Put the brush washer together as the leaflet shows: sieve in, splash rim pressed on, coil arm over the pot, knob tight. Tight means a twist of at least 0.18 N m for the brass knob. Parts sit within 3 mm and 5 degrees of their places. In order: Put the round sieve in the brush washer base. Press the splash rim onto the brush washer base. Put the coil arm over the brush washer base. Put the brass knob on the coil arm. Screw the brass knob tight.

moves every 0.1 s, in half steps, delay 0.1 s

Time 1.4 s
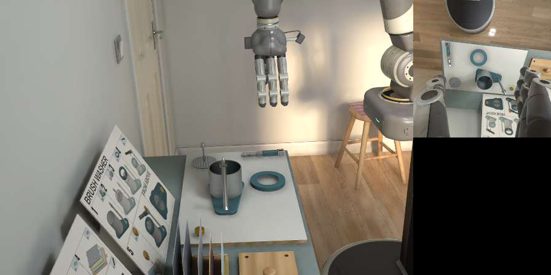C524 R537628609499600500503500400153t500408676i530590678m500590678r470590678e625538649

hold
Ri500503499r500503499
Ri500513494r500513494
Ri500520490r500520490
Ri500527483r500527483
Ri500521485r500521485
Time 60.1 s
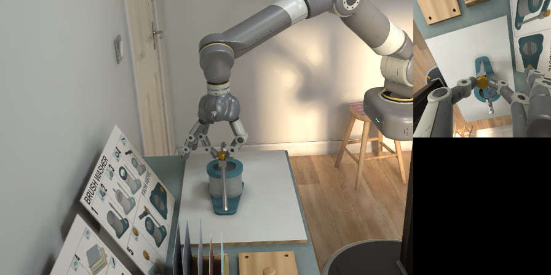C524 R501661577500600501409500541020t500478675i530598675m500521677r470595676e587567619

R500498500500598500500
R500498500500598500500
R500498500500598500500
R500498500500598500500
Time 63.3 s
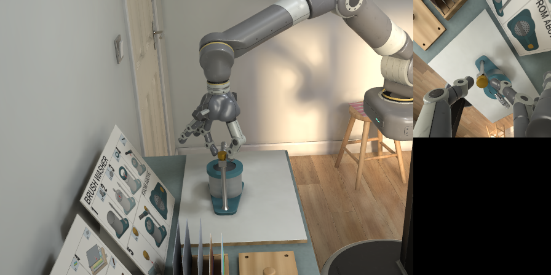C524 R501660577500600500420500560035t500470676i530624657m500528678r470625657e588567617

R500500500500398500500
R500500500500398500500
R501500502500398500500
R501500502500398500500
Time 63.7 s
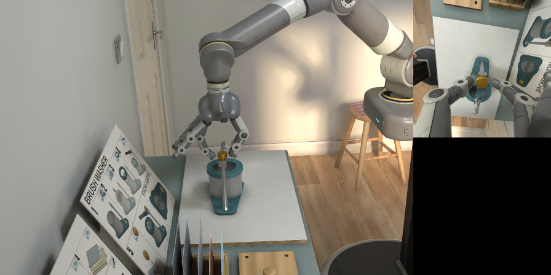C524 R501660577500600501401500484035t500470676i530624657m500528678r470625657e585567621

R500500500500398500500
R500500500500398500500
R500500500500398500500
R500500500500398500500
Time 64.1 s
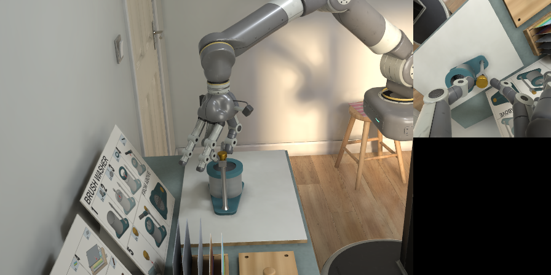C524 R501660577499600500443499418035t500470676i530624657m500528678r470625657e583567626

R498500501500400500500
R500500503500402500500
R501500502500404500500
R500500500500404500500t500503500m500496500
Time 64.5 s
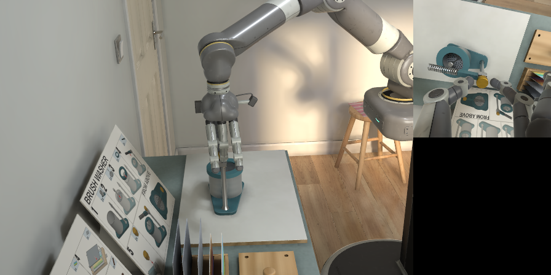C524 R501661578499600499518499402035t500470676i530624657m500528678r470625657e581568630

R497500500500412500500t500505500m500495500
R499500498500424500500m500495500
R500500500500452500500t500505500m500495500
Rt500505500m500494500
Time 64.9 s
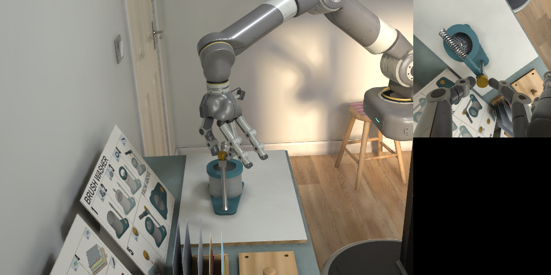C524 R500660577500600499573499431026t500474676i530624657m500523678r470625657e579569633

R501502502501506502500t500505500m500500499
R501502502501516502500t500507498i500498502m500488496r500499501
R500500500500534500500t500514494i500495504m500474489r500495504
R500500500499556498500t500522490i500493506m500463482r500492507
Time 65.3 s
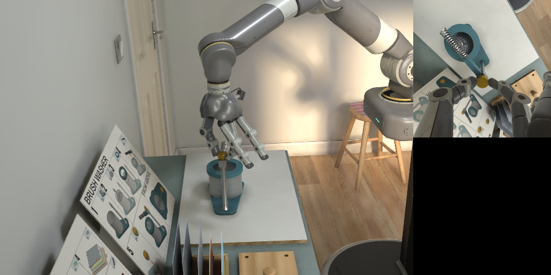C524 R500661577499600499568500427022t500477676i530623658m500522678r470624658e579568633

R500500500500578500500i500492506r500493506
R500500500500594500500t500522490i500492506m500464482r500492506
R500498500500598500500i500492506r500491506
R500498500500600500500i500492505r500493505
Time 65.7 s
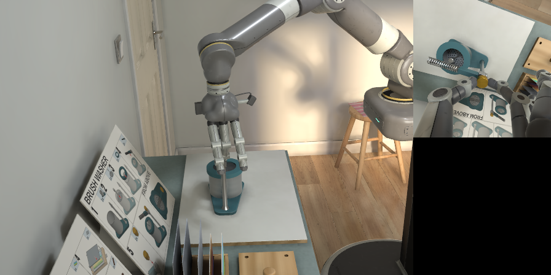C524 R500661578499600500511500401020t500478675i530614665m500521678r470614666e580568631

R500498500500602500500i500492505r500492505
R502498499500600500500i500492505r500492505
R502498499500600500500i500492505r500495503
R502498499500600500500i500492504r500496502
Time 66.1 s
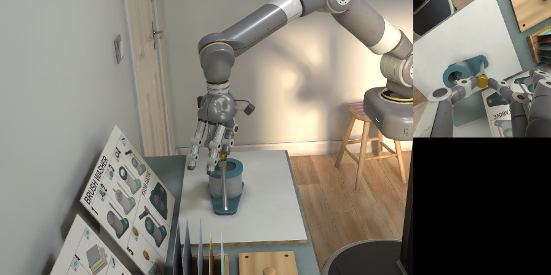C524 R501661577499600500438500422020t500478675i530604672m500520678r470604672e583567627

R502498499500600500500i500493504
R502498499500600500500i500494503m500465483r500497501
R500498497500600500500r500497501
R500498497500600500500r500496502
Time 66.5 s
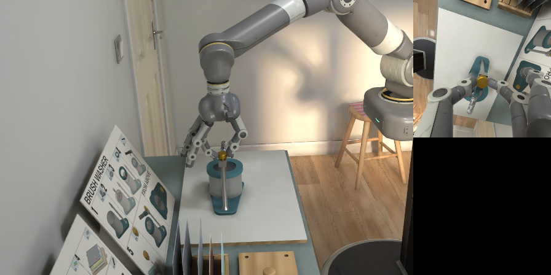C524 R501661577500600501401500490020t500478675i530596676m500521678r470600674e585567622

R500498497500600500500r500495502
R500498497500600500500
R499498498500602500500
R499498498500604500500
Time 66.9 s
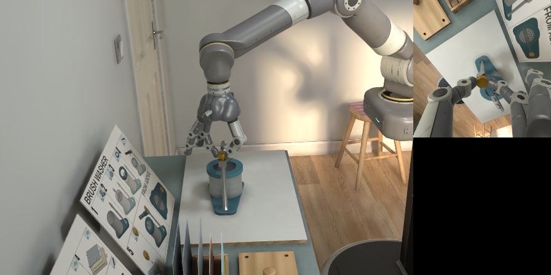C524 R501661577501600501423500563020t500478675i530595677m500521678r470595676e587567618

R499498498500604500500
R500498500500604500500
R500498500500604500500
R500498500500606500500
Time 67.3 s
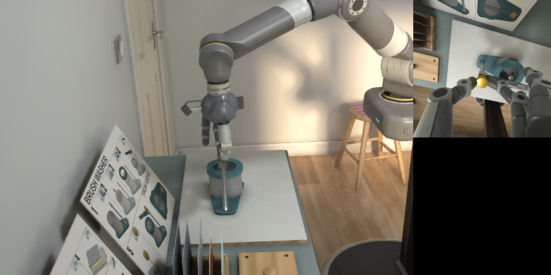C524 R501661577501600500493500600020t500478675i530595677m500521678r470594676e590568612

R500498500501606502500
R498498501501606502500
R498498501500606500500
R500498500500606500500
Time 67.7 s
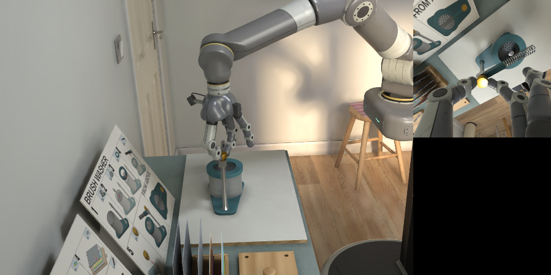C524 R500661577501600500569500572020t500478675i530595677m500521678r470594676e592570607

R501498502500592500500t500515494m500476490
R501498502500550500500t500504499m500494498
R500496503t500499500m500501500
Rt500498500m500502500
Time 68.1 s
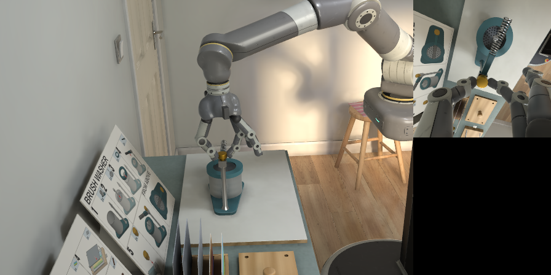C524 R500661577501600499596499527022t500476676i530595677m500522678r470594676e594572602

Rt500497500m500503500
Rt500495500i500504498m500505500r500504498
R501500502500500500500t500495500i500516491r500516492
Ri500522487r500520489
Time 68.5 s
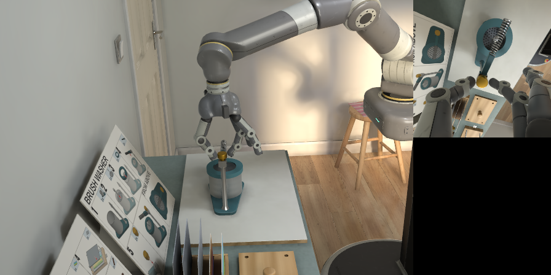C524 R500660577501600499596499527031t500472676i530597675m500526678r470597675e594572602

R500500500500496500500i500519488r500518488
R499500498500482500500i500514490r500513490
R500502500500460500500i500509493r500510492
R500500500500432500500
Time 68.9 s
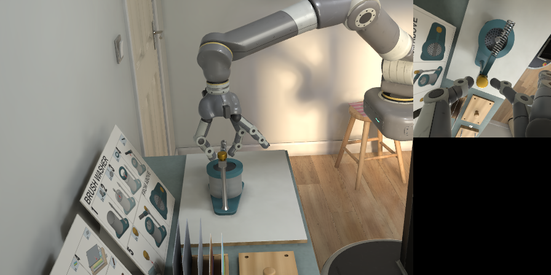C524 R500660577501600500593499537035t500470676i530621661m500528678r470619661e594572603

R500500500500410500500i500502498r500504497
R500498500498402501500
R501498502498402501500i500501499
R500498500500404500500i500503497
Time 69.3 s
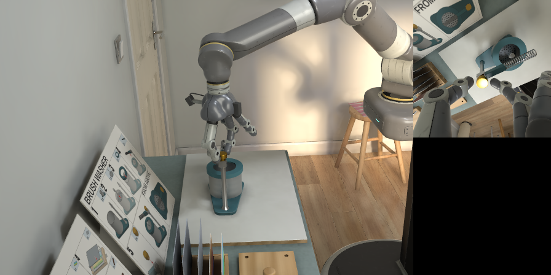C524 R500661577501600500548500588035t500470676i530622660m500528678r470625657e592570607

R499498498500404500500
R500500500500402500500
R501500502500402500500i500504496
R500500500499402498500
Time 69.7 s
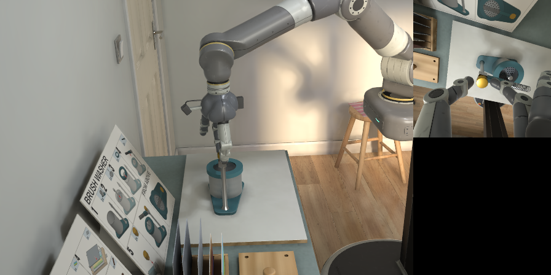C524 R500660577500600501473500596035t500470676i530622660m500528678r470625657e590568612

R500500500499402498500
R500500500500404500500
R501498502500404500500
R501498502500402500500
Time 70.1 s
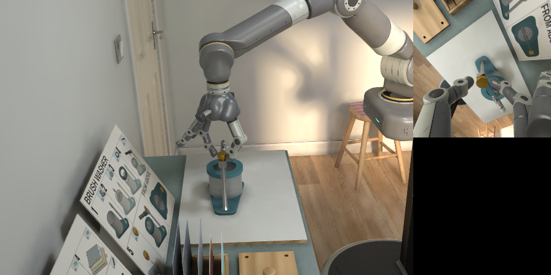C524 R501660577500600501414500551035t500470676i530622659m500528678r470625657e587567617

R498500501500402500500
R500500500500402500500
R500500500500402500500
R500500500500404500500
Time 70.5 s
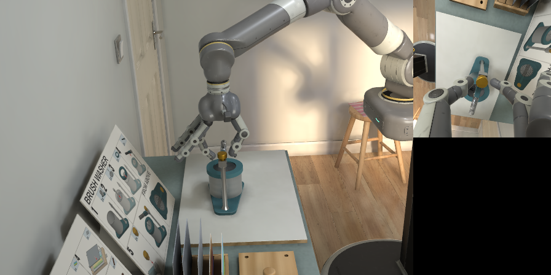C524 R501660577500600501403500476035t500470676i530622659m500528678r470625657e585567622

R500500500500404500500
R500500500500402500500
R501500502500402500500
R500500500500404500500
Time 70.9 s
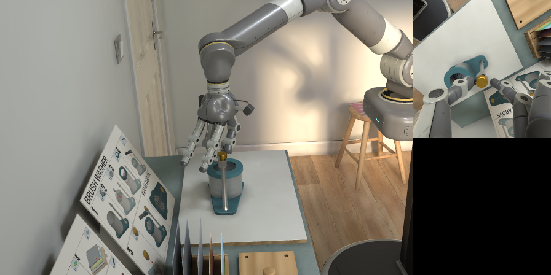C524 R501660577499600500447500415035t500470676i530622659m500528678r470625657e583567626

R498500501500402500500
R498500501500402500500
R500500500500404500500
R500500500500402500500
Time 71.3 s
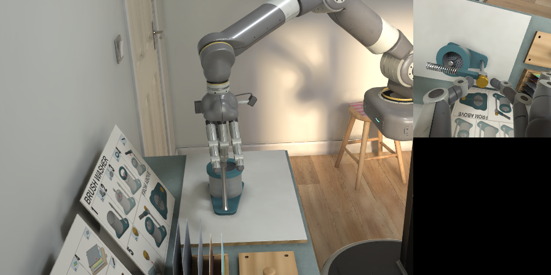C524 R500660577499600499521499402035t500470676i530622659m500528678r470625657e581568630

R500500500500406500500t500505500i500503497m500494500
R500500500500414500500
R501500502500432500500t500505500m500494500
R500502500500464500500t500505500i500503497m500494500
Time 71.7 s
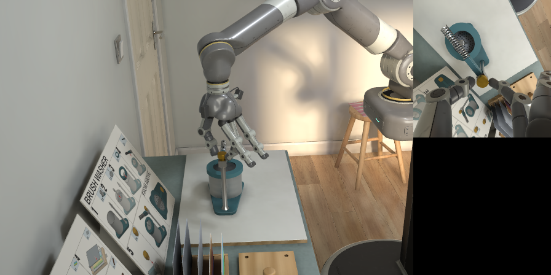C524 R500660577500600499579499438027t500473676i530621660m500523678r470625657e578569634

Rt500505500m500498500
R500500500500508500500t500501500m500497499
R500500500500522500500t500511496i500502498m500480492r500498502
R500502500500542500500t500521491i500498501m500465483r500494505
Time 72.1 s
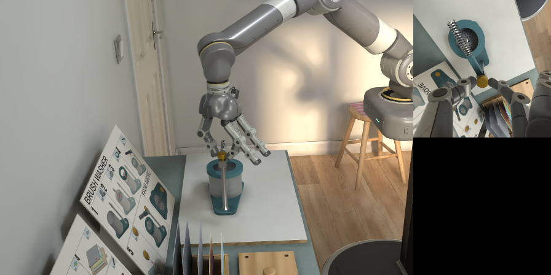C524 R500661577500600499582499442023t500476676i530621661m500522679r470625657e578569634

R500500500501560502500t500527487i500495504m500458477r500491508
R500500500500576500500i500494505r500492506
R500498500500584500500t500527488i500495503r500492506
R500498500500586500500i500496502r500492506
